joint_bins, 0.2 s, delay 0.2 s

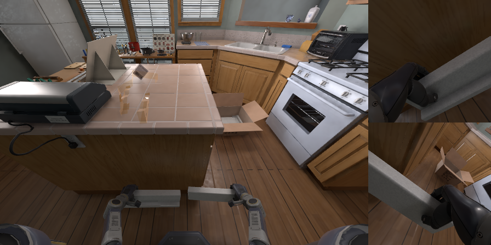R joints 79 1 -47 56 49 -29 -70, 413 -326 407, 7 1 -100, 100 1 7, 34, tips 16 21 124, 21 70 125, 4 69 125, -13 69 121, -28 80 109. L joints 89 -2 -54 58 46 -29 -70, 408 324 408, 7 0 -100, -100 -1 -7, 35, tips 15 -19 125, 21 -69 125, 4 -68 125, -13 -68 122, -28 -80 109. Torso joints 434. Base. Head 0 41. Camera 116 0 1303, 75 0 -66, 0 -100 0

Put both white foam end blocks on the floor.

114 128 141 128 128 129 129 51 127 128 128 128 128 128 128 128 128 129 127 128 128 128 128 136 128 121 128 128 128 127 52 128 128 128 128 128 128 128 128 128 128 128 128 128 128 128 114 128 128 128 128 128
